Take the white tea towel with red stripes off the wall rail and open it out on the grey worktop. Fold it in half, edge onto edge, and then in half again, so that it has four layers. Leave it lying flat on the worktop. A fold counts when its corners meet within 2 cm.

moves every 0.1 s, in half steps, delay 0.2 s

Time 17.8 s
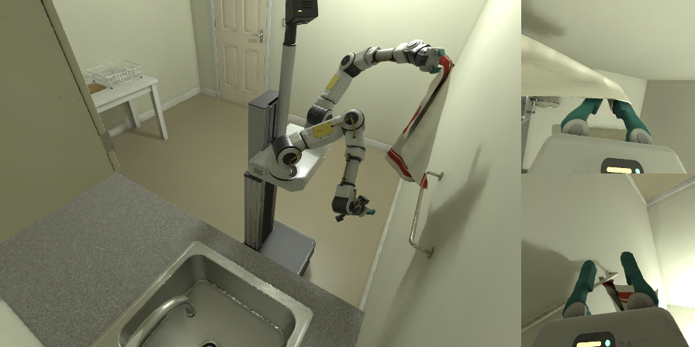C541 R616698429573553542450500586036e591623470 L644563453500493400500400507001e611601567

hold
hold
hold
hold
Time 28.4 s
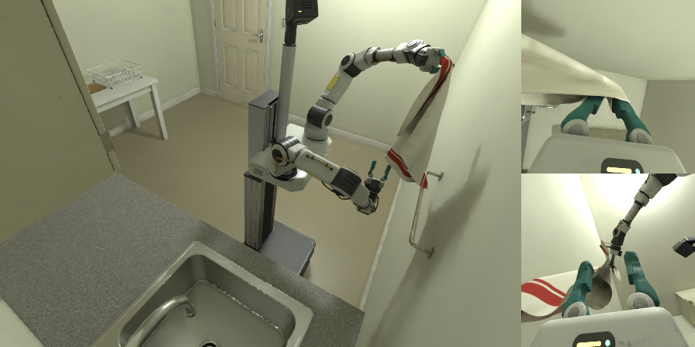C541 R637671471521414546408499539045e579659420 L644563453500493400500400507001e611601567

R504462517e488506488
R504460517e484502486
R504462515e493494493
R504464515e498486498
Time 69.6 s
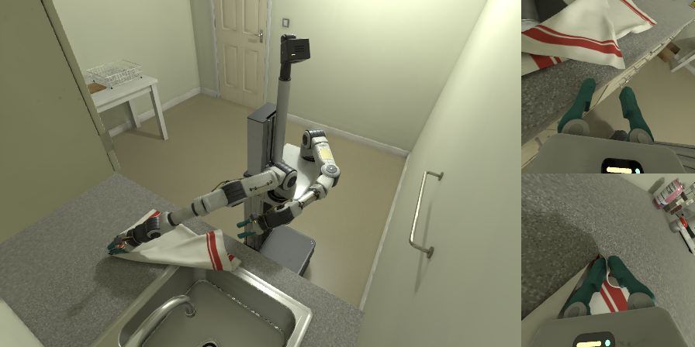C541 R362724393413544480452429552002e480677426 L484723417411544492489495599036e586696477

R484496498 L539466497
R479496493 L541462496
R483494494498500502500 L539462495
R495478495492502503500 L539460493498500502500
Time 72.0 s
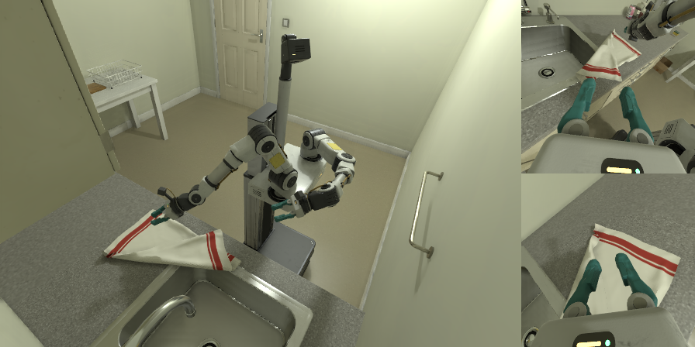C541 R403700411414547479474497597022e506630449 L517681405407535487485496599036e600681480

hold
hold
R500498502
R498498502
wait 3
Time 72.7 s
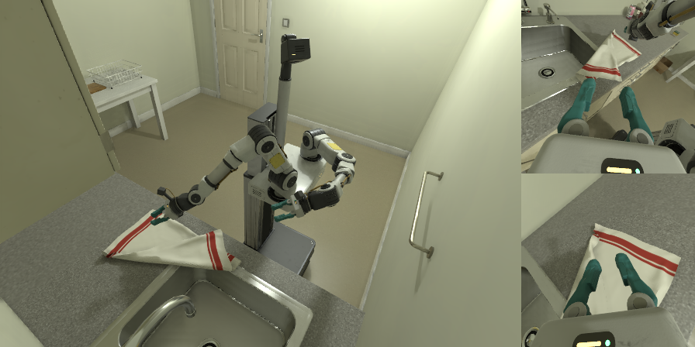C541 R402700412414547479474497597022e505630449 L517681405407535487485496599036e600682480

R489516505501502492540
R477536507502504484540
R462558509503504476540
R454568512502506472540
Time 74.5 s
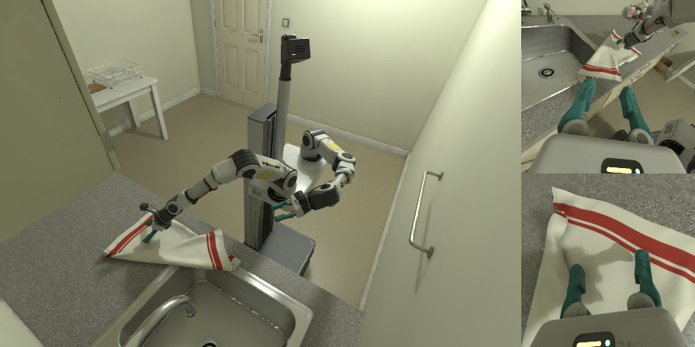C541 R389726414430570485479500598072e490647435 L517681405407535487485496599036e600682480

R502510502
R502510502
R502510500
R504512501
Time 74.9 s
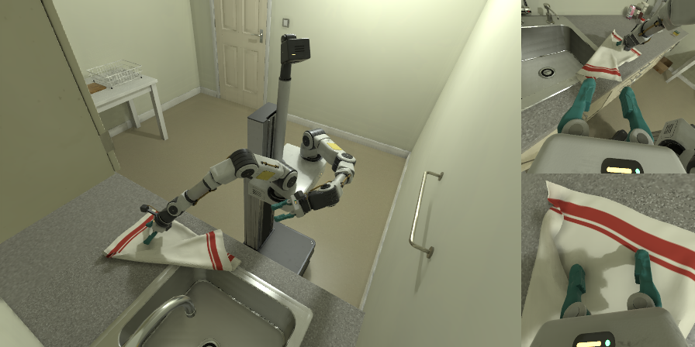C541 R389729414430570485479500598072e489648436 L517681405407535487485496599036e600682480

R502498500
hold
hold
hold
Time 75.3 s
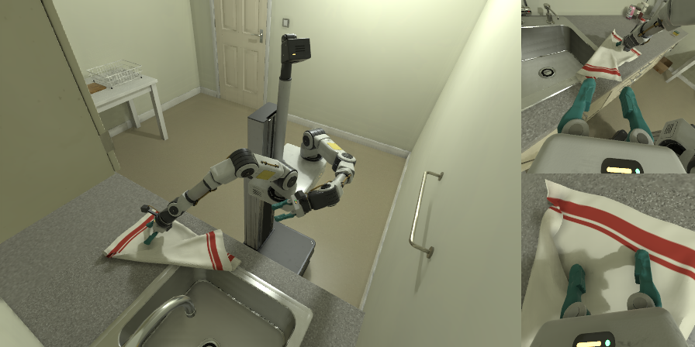C541 R389729414430570485479500598072e489648436 L517681405407535487485496599036e600682480

hold
hold
R502500502
R502504502
R502506502
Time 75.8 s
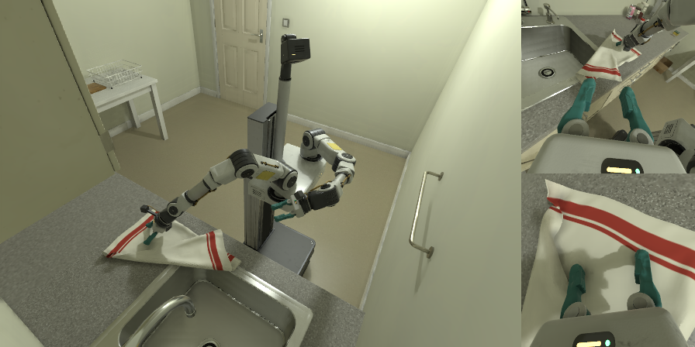C541 R389729414430570485479500598072e489648436 L517681405407535487485496599036e600682480

hold
R495506507500500500500
R483506518500502502500
R465506534499504504500
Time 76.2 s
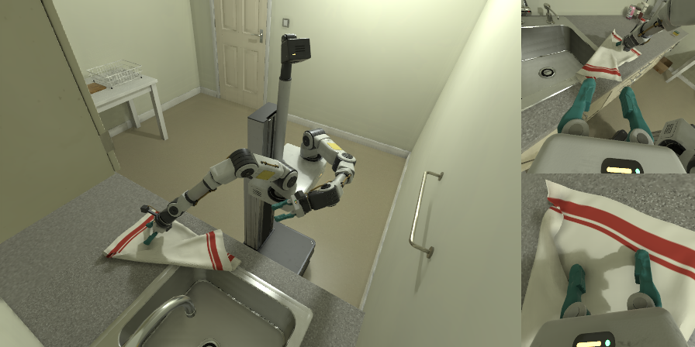C541 R389729414429569485479500598072e488648436 L517681405407535487485496599036e600682480

R452504544499504504500
R443504551499504504500
R440502556499504506500
R442502555499504506500
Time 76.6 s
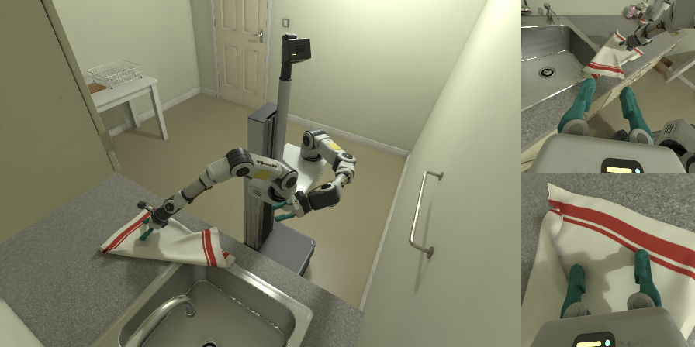C541 R380729422427567487482500598072e483651441 L517681405407535487485496599036e600682480

R442502555499504506500
R442500555499504508500
R442500555499504508500
R442498555499506508500
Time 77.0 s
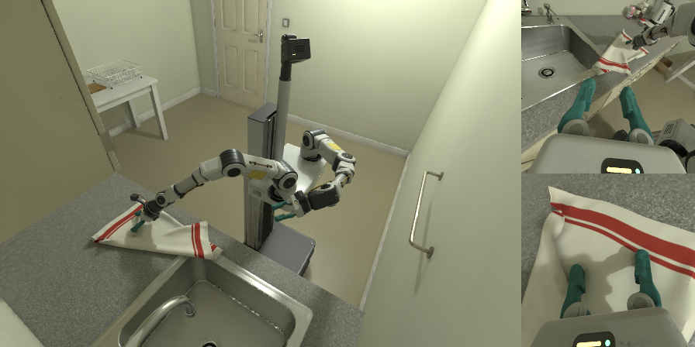C541 R368729432424564488485500599072e476657447 L517681405407535487485496599036e600682480

R442498555499506506500
R449498549499504506500
R460498539499502506500
R474498527
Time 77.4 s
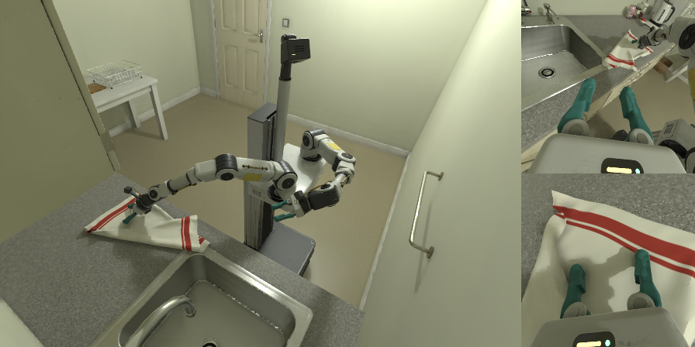C541 R357728442421561490488500599072e470666450 L517681405407535487485496599036e600682480

R488498512
R497498506500502502500
hold
hold
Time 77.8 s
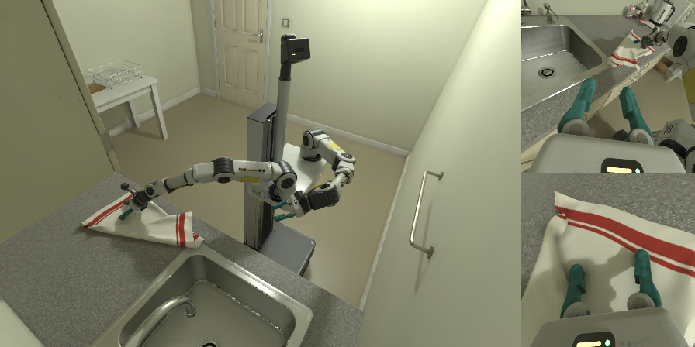C541 R353728446420559491489500599072e468670452 L517681405407535487485496599036e600682480

hold
R512472502500500500490e510482485
R526448500500500498490e521456479
R555438496501498492460e540426473
R584448493502498484461e552414471
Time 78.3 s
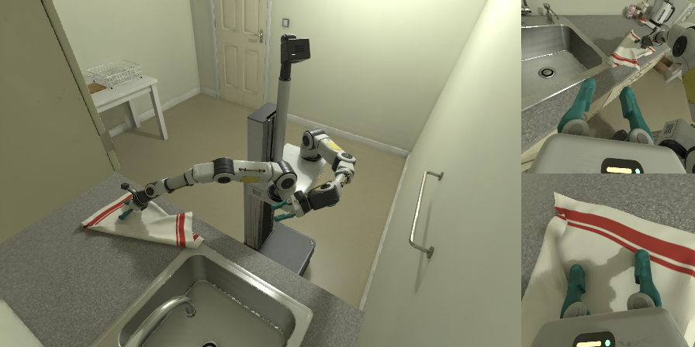C541 R354726446420559491489500599072e470666450 L517681405407535487485496599036e600682480

R604464490503498476500e563418466
R615480488504496470500
R617490486505496466500
R619490486505498466500
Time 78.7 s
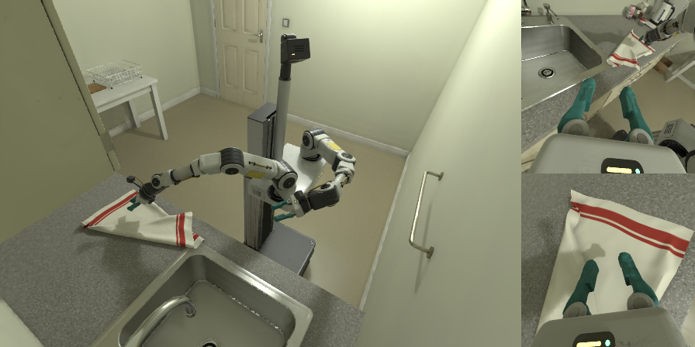C541 R371717444427568491487500599030e483649445 L517681405407535487485496599036e600682480

R617490488507498467500
R617490488507496467500
R619490486505496464500
R617494486505498466500
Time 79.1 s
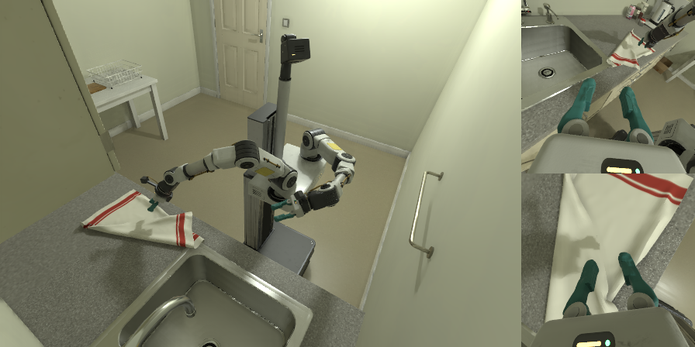C541 R394715441444582492485499599030e497639440 L517681405407535487485496599036e600682480

R611516487504498474500
R599540487504498482500
R574548492
R551542495
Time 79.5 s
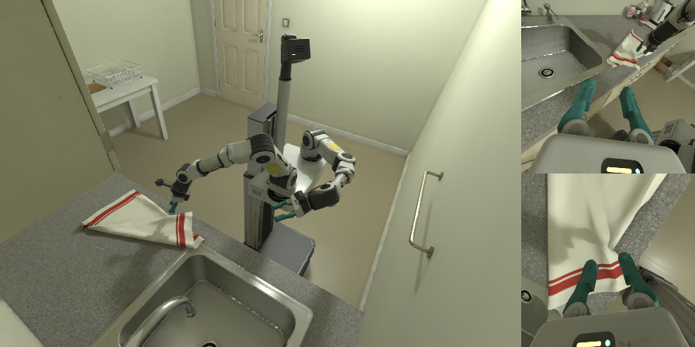C541 R417716438460591493483500598030e508632441 L517681405407535487485496599036e600682480

R527526498
R510508499
hold
hold
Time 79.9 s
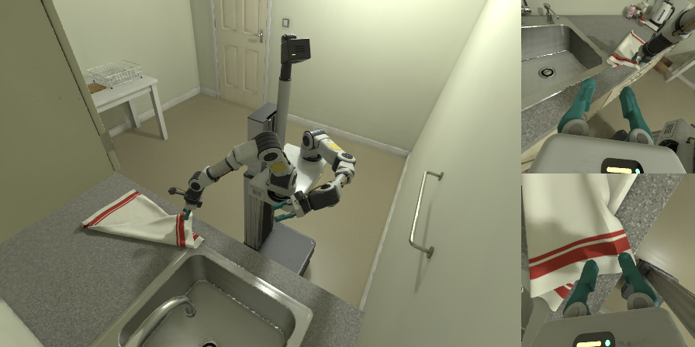C541 R425724437462592494482499598030e510632440 L517681405407535487485496599036e600682480

hold
R502502502
R501506504
R501508506
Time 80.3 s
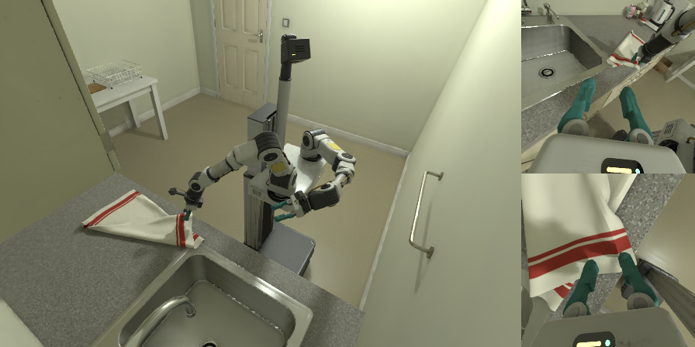C541 R425724437462592494482499598030e510632440 L517681405407535487485496599036e600682480

R501508506
R503510506
R503510506
R501510504
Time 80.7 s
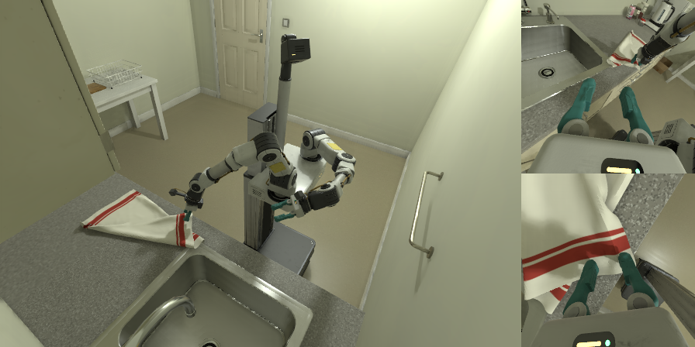C541 R426726438463593494482499598030e509632440 L517681405407535487485496599036e600682480

R501510504
R502510502
R502510502
R502510502
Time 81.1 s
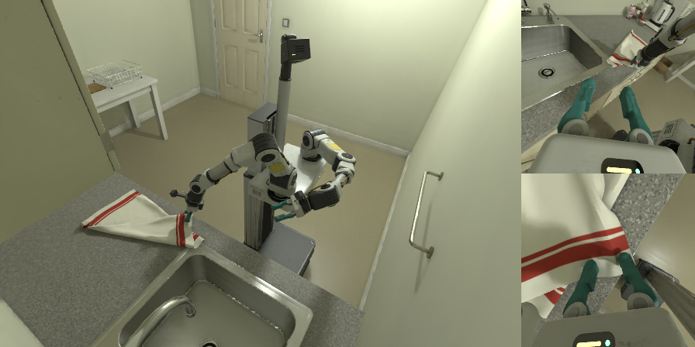C541 R426728438463593494482499598030e508633440 L517681405407535487485496599036e600682480

R502510502
R502498502
hold
hold
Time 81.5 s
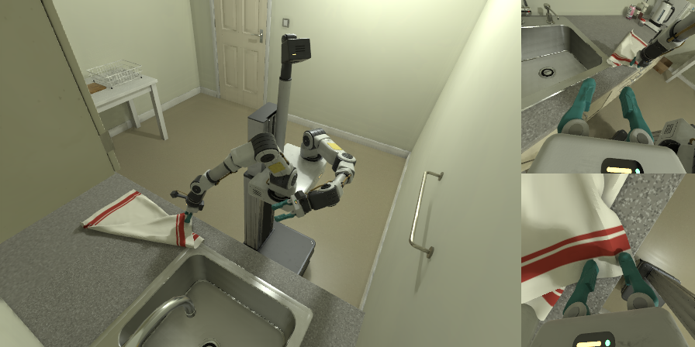C541 R426729438462592494483500598030e508633440 L517681405407535487485496599036e600682480

R500498502
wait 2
R502500502498500498490
R502502502498500498490
R502502502498500500490
